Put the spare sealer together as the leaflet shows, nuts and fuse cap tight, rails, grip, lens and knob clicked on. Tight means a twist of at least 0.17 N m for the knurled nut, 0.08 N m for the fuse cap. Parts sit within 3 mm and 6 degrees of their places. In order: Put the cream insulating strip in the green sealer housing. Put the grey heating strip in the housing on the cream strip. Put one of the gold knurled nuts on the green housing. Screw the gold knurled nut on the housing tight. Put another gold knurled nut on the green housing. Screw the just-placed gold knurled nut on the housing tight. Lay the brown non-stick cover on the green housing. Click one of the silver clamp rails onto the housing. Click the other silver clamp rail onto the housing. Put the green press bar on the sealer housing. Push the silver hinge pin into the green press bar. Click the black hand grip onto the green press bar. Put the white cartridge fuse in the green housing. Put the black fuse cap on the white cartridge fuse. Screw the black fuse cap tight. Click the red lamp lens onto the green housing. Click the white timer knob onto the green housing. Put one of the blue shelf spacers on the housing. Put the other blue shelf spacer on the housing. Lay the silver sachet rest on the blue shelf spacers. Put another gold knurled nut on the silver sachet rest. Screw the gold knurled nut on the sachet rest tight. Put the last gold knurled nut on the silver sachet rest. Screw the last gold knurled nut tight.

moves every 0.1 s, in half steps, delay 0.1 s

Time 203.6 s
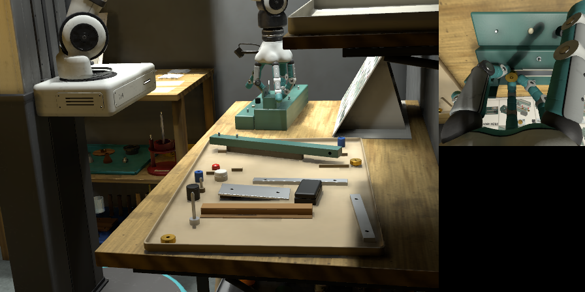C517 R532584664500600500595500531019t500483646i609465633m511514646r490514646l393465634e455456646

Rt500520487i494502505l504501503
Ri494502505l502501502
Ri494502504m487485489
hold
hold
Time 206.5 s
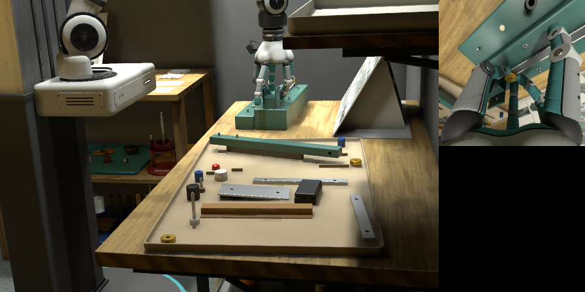C517 R532584665500600500595500469017t500483645i589471645m510511645r494516646l411471646e455456646

hold
Rt501519488m486491491r502475486l499500499
hold
Rt501520488m486492491r501474486
Rt501520488l501500500
Rt501520487
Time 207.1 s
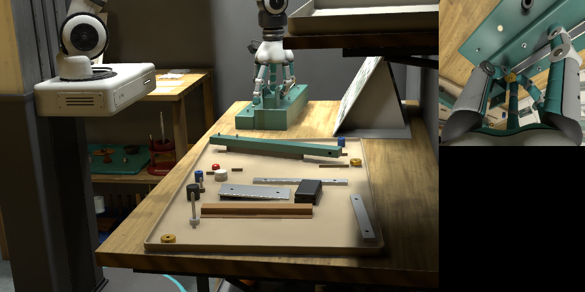C517 R532584665500600500594500466017t500483645i589471645m510511645r494516646l410471645e455456646

Rt501520487r501473485
Rt502520487
Rt502520487r500473485
Rt502520487m487493492
Rt502520487r500472485
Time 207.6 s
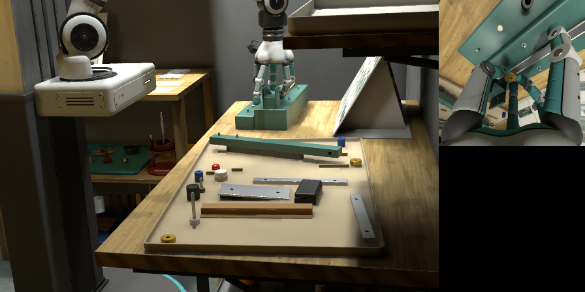C517 R533584665500600500594500466016t500483645i589471645m510511645r493516646l411471645e455456646

Rt502520487
Rt502520487
Rt502520487r500472485
Rt502521487m488493493
Rt502521487r500471484
Rt502521487m489493493
Rt502521487r499471484
Rt502516490m492495495r502478488
Rt501506497m497498498r501493497
Rt500499500m500501500r500501500
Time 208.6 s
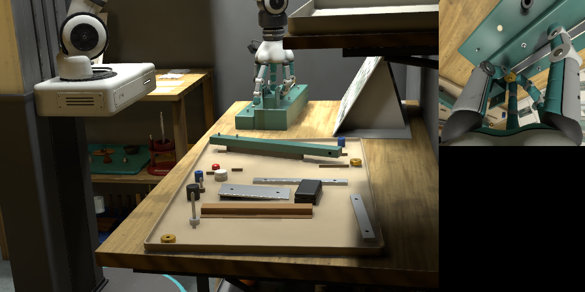C517 R533583665500600500594500466017t500483645i589471645m509512645r492516646l411471645e455456646

Rr499500500
Rt500499500m500501500r498500500
hold
Rt500497499m500502499r497501499
Rt500494499i508497496m503505499r494504499l492497496
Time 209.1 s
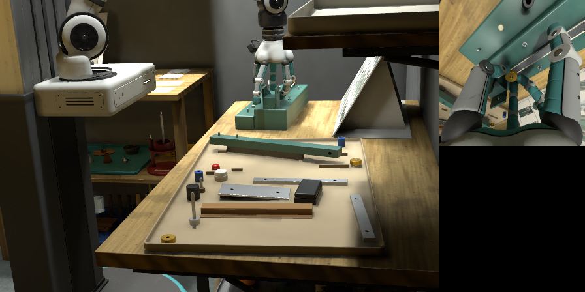C517 R532583664500600500594500466022t500481646i589471645m511514646r491518647l411471645e455456646

Rt500494501i513496492m504507500r493504500l485495491
Rt500497501i515495491r495502500l484495491
Rt500499501i513496491m502503501l485496490
Ri512496491m500501501r500499500l489497492
hold
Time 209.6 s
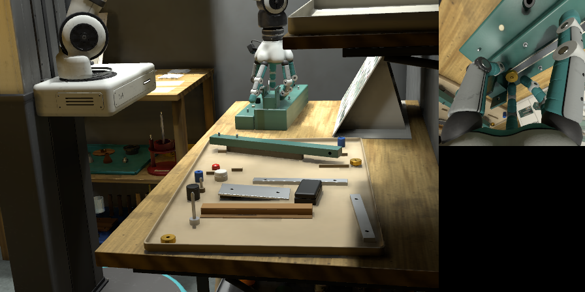C517 R532583664500600500594500466034t500475646i604466637m515520646r485521646l394466636e455456646

Ri505498495l496498496
Ri503499497
R497498499500496500500
R497498499500480500500l499500499
R499498498499458498500
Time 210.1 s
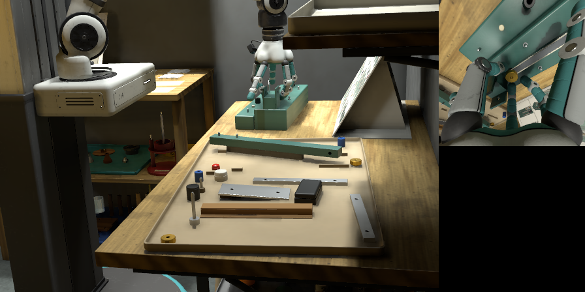C517 R532583664500600500594500467034t500475646i612463630m515520647r485520646l388463630e455456646

R499498498499438498500
R497496499500428500500
R497496499500438500500
R497498499500454500500
R497498499500474500500
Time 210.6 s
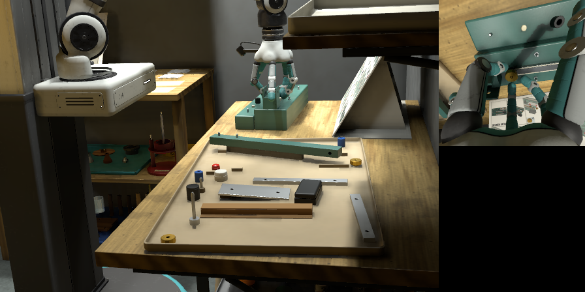C517 R532583664500600500597500524034t500475646i613463629m515520647r485520646l387463629e455456646

hold
hold
hold
Rt500503500m498497500r502498500
Rt500504500m497496500r503497500
Rt500504500m497496500r503496500
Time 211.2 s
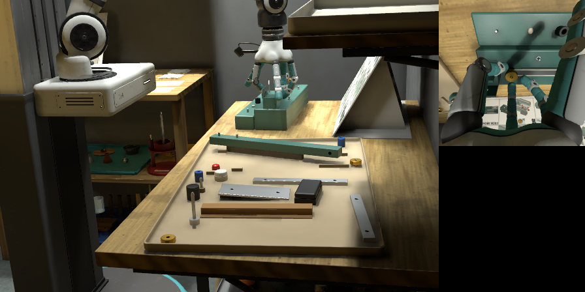C517 R532583664500600500595500531032t500476646i613463629m514519647r486520646l387463629e455456646

Rt500504500m497496500r502496500
Rt500504500m497496500r502496500
Rt500504500m497496500r503496500
Rm497495500r503496500
Rt500504498m498496498r502497498
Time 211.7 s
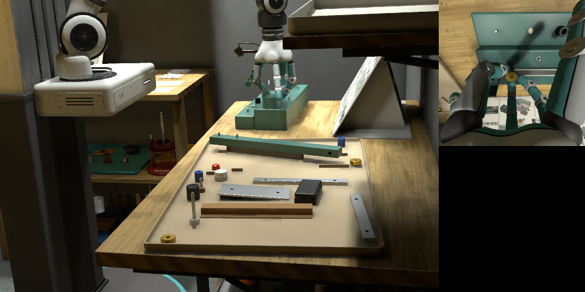C517 R532583664500600500595500531020t500481647i613463629m510514648r489515647l387463629e455456646

Rt500513493i496502504m493490493r507491494l504501504
Rt500521487i494502505m488485488r511485489l506502505
Rt500522485i494502505m487483486r512484487l506502505
Rt500522486i494502505m487483487r512483488l506502505
Ri494502505l506502505
Ri494502505r512484488l506502505
